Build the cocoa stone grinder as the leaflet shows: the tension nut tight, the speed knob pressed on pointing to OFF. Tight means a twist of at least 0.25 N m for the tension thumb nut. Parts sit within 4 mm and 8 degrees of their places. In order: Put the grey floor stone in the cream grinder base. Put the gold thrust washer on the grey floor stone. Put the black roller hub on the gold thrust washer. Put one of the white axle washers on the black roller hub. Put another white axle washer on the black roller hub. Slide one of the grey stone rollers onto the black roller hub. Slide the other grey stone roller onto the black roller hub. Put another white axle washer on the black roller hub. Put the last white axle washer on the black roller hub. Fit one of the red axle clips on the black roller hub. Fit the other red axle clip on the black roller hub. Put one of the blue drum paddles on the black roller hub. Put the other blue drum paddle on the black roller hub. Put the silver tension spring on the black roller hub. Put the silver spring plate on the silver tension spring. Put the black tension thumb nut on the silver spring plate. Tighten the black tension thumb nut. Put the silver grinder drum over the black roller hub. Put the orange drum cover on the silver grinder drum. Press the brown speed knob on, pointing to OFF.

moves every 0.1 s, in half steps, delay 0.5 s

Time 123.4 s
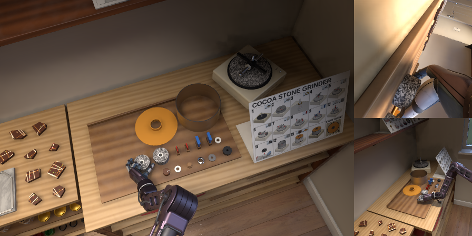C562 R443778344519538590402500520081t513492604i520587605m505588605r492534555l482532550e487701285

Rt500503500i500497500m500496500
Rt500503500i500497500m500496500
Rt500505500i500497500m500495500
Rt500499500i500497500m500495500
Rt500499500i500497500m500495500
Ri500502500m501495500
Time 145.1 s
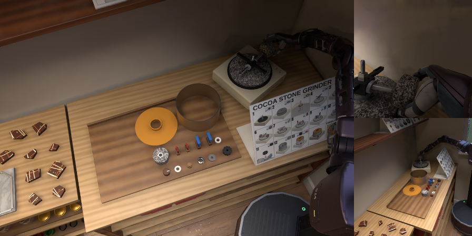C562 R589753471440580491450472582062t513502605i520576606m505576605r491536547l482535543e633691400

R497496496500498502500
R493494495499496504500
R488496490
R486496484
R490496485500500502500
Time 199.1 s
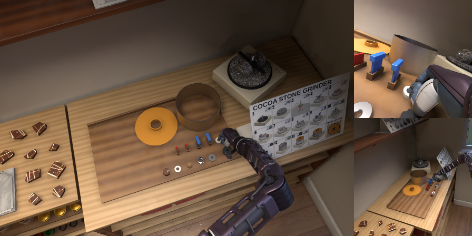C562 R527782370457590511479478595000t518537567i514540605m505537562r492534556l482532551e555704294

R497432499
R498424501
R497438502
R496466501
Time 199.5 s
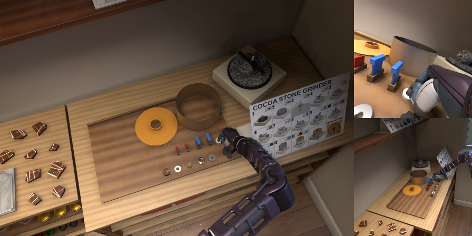C562 R527780370457590511478478595000t518537567i514540605m505537562r492534556l482532551e556703294

hold
hold
hold
hold
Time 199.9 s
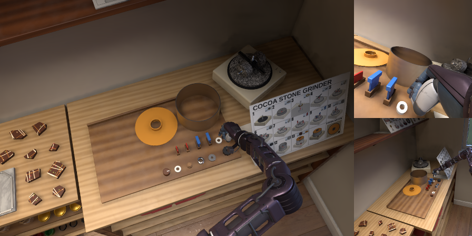C562 R527767370457590511479478595000t518537567i514540605m505537562r492534556l482532551e558694291

hold
Rt500500507i499507502
Rt498493525i498523504
Rt496472536i498539502
Rt496457529i500538498
Rt497461514i500525497
Rt499475500i501515496l501501499
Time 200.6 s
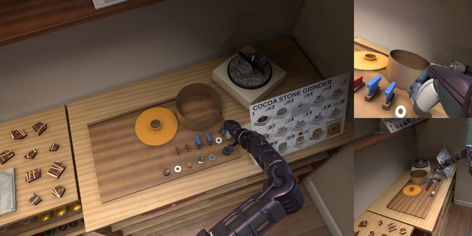C562 R527763370457590511478478595000t518537567i514540605m505537562r492534556l482532551e557691290

Rt499489498i500507498
hold
hold
Rt500499500
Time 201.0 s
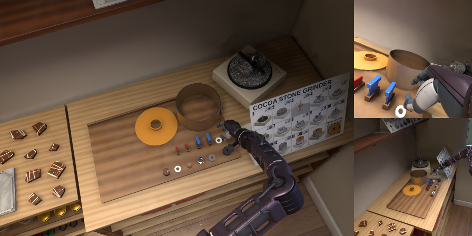C562 R527763370457590511478478595028t514515603i512574607m505537562r492534556l482532551e557691290

R499500498t500506501i499495501
R501506497496508498500t501511499i500489497
R502514496493516497500t500513495i500489496
R501520494489524495500t500509494i500486487
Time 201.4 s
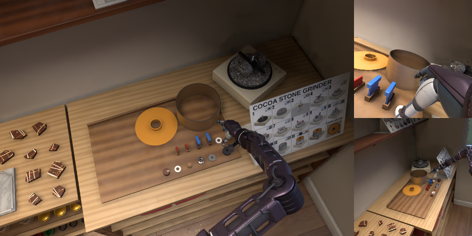C562 R527763370457590511478478595060t513490603i513589604m505537562r492534556l482533550e557691290

R500524493488528493500i500489489
R500526493488528493500i500490492
R501526494488528493500t499496491i500497497
R499526496487528494500t500501488i501497500
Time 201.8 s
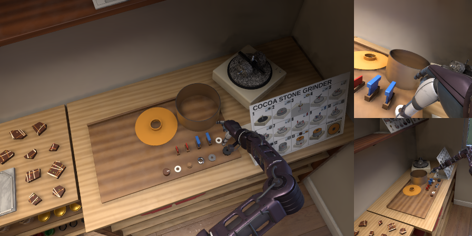C562 R527764370457590511480479596054t512494604i512583605m505537562r492534556l482533550e557691290

R499526496487530494500t500509491i500498500
R499522496488526493500t500502500i500497499
R499516496491518494500t500499500i500499500
R498510497495510496500t500502497
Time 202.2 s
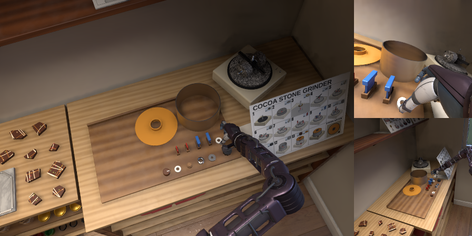C562 R528769369463592511497487599033t513507605i513567592m505537562r492534556l482533550e557690290

Rt500501496
Rt500502497
Rt500503499i500499500
Rt500505499i500496499m500500499r500500499
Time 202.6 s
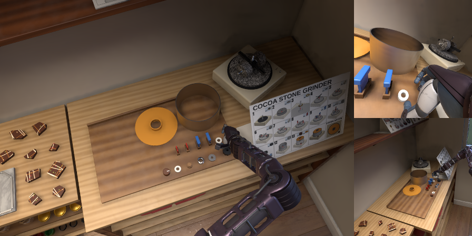C562 R529774368469595510517495598027t513511593i513564591m505537562r492534556l482533550e555690293

R492512503t500502500i500499500m500499500r499500500
R483538511t500501500i500501500r499500500
R480550513r500500501
R485544510i500502500
R494528502m500501500
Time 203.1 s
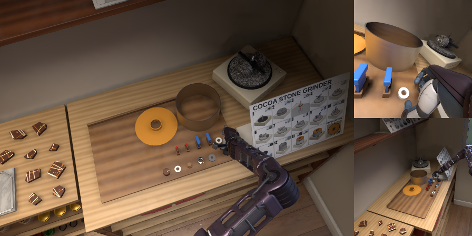C562 R529775368471595509521497598026t513511591i513564592m505537562r492534556l482533550e555690294

hold
hold
R497502499
hold
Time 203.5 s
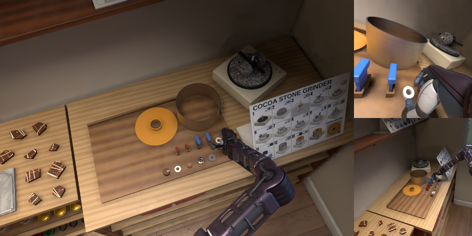C562 R527782369471595509521497598023t513514591i514563591m505536562r491534555l482533550e553696297

Rt500504501i500495500
hold
Ri500495500
Ri501495500
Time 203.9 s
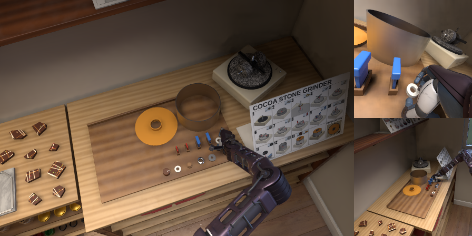C562 R526785370471595509521497598023t514515590i514564591m505537562r492534556l482533550e553698298

Ri501495500
Rt500503500i501495500
Rt500504500i500495500
Rt500501500i500499500
Rt499503499i500497498m500500499r500500499
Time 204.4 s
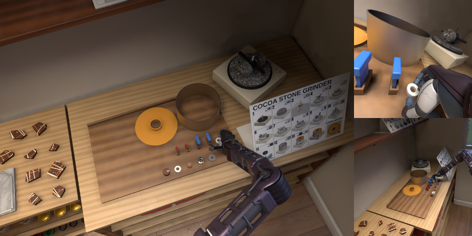C562 R526785369471595509521497598019t514517590i514560591m505537562r492534556l482533550e553698298

Rt500506499i501494497m500500497r500500497l500500498
Rt500508498i502492496
R498496501m500500497
R498492501t500508497i502490496m500500497r500500498l501500498
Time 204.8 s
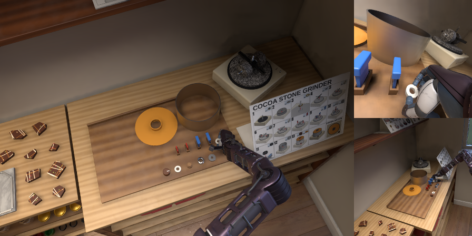C562 R526785369471595509521497598015t514518590i515555592m505537562r492534556l482533550e553698298

R498476501t500506498i501491497r500500498
R496462498t499503499i500494498m500500497r500500498l500500498
R496454498t499502499r500500498l500500498
R497458499m500500498r500500498e498466497
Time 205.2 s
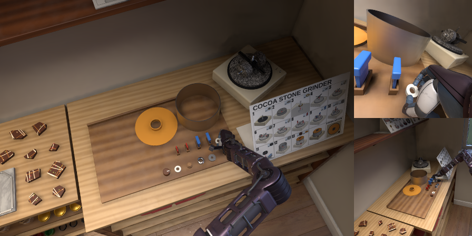C562 R526785370471595509521497598013t515520590i515555591m505537560r492534554l482533548e553698298

R498472501r500501498l500501499e496476501
Rl500501499e497490502
hold
R499500498
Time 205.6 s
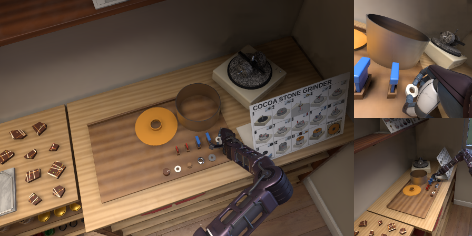C562 R526782370471595509521497598013t515521591i515555592m505537557r492533552l483533547e553695297

Rr500501499
R502492499499498496500
R508480502498492487500
R513466506496488476500
